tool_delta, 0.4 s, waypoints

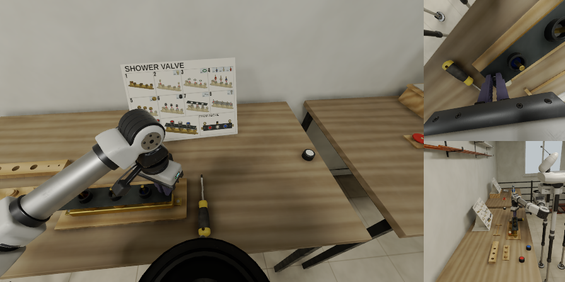R -129 458 247, 0 100 1, -92 -1 39, 9. Base. Head -6 47. Camera 557, 0 73 68, 100 0 0

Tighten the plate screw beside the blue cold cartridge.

R500500500500500501515 B500500500
